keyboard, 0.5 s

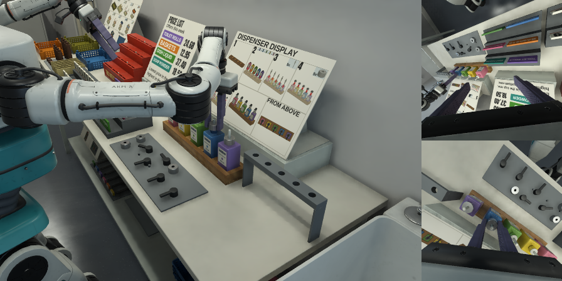R 8 487 915, 0 100 0, -87 0 49, 31. L -356 355 1237, 59 77 -22, -32 48 81, 128. Base. Camera 1445, 0 51 86, 100 0 0

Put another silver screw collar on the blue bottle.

R> f3 x10
